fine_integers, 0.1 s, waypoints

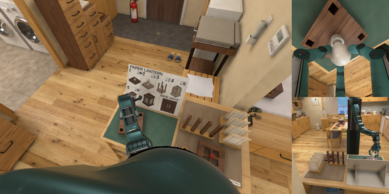R 431 280 116, -14 -10 -99, -85 -50 17, 42, tips 0 -29 152, 25 15 152, -25 15 152. Base. Camera 96 28 946, 52 22 -83, 39 -92 0
43056,27974,11553,25931,-14729,-1084,4198,0,-2942,15193,2549,1471,15206,-2514,1451,15237,0,0,0

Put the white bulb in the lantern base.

43073,27946,11293,25863,-14845,-1185,2698,0,-2147,14917,1550,672,14806,-1433,813,14804,38,0,-5
